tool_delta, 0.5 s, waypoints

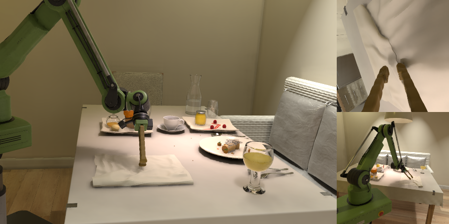R -68 463 1215, 12 71 -69, -12 70 70, 19. Camera 499, 1 22 98, 100 -6 0

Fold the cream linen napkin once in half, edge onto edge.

R511501464492497497506
